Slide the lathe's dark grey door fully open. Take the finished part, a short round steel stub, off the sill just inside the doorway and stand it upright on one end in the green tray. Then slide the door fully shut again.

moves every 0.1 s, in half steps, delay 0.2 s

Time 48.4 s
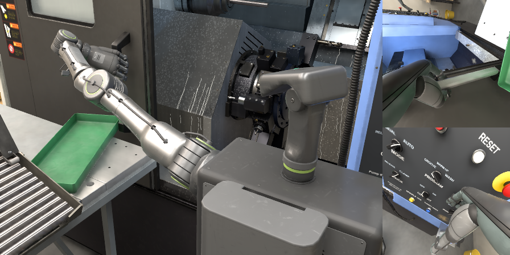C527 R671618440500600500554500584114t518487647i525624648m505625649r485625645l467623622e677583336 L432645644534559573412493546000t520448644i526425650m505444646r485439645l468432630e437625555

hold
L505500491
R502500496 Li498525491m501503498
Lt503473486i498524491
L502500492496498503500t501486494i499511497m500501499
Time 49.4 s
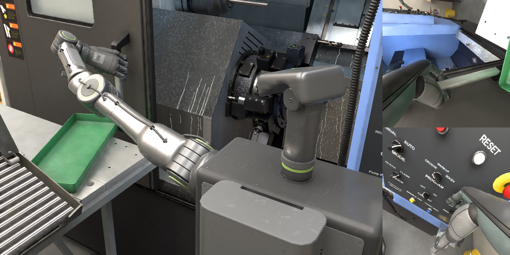C527 R670617440500600500554500584114t518487647i525624648m505625649r485625645l467623622e677583336 L433645644533559574411494544000t519451645i525424650m505444646r485438645l468432630e431629551

L494500495493490501500t500505500i500496499m500493500r500494500l500495500
L493498496493490501500t499512502i500494499m500488501r500490500l500492500
R499500497 L492498498492490498500t499513503i500495499m500480502r500490500l500491500
L491500500492490498500t499508503i499497500m500486503r500491500l500491500
L489500499490488497500m500493502l500493500
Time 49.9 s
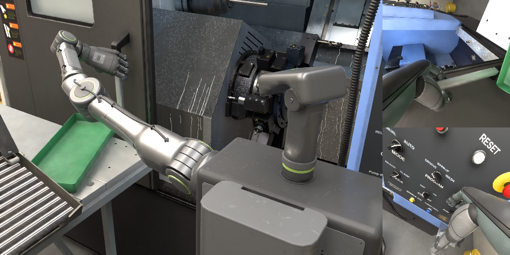C527 R670618439500600500554500584114t518487647i525624648m505625649r485625645l467623622e676582336 L431645644527560575408493538021t519461646i526416649m505430647r485428645l468422630e427630546

L489500499490488497500t499501500i499501500
R497498501 L487502500488488494500t499501500l499499500
L488502501488488494500i500503500
L488502501486488493500l499502500
L489502499486488493500i500504500
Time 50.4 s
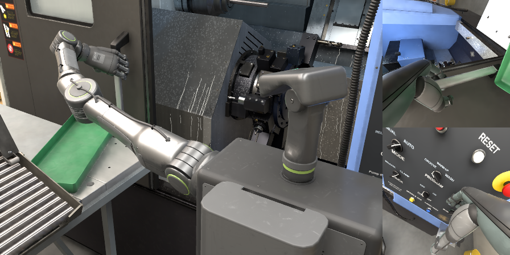C527 R671618439500600500554500584114t518487647i525624648m505625649r485625645l467623622e677583336 L429645645521559578406492532029t518465648i524415649m505423649r485423645l467415630e424629543

L490502497485490494500i500504500l499503501
L489502499485490494500i500504499l499504501
L489500499485488494500i501504499l500504500
L489500499485488494500i501505499l500504500
L488500496485488494500
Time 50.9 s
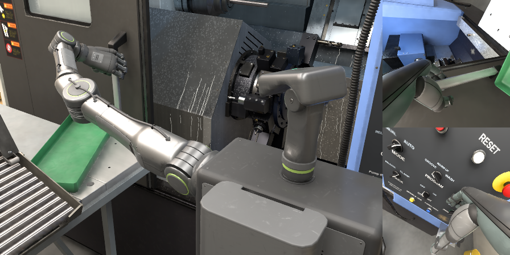C527 R671618439500600500554500584114t518487647i525624648m505625649r485625645l467623622e677583336 L427645646517560578404494526028t518466648i525416649m505423649r485423645l467419630e423628542

L488502496483488494500l500503500
L488502496482488495500
L488500496484488496500i500504500
L488500496484486496500i500504500l499503500
L488502496482486495500
